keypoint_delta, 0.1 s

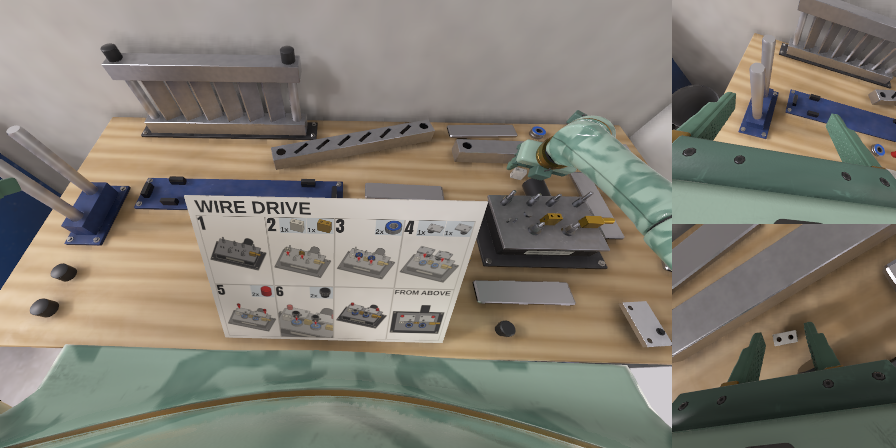R 484 536 474, 17 87 46, 94 0 -35, 48. L -534 312 239, -4 57 82, 100 0 5, 110. Base. Camera 573, 0 87 50, 100 0 0

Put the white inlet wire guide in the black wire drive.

R500512500500499500500499501 L500500500 B500500500
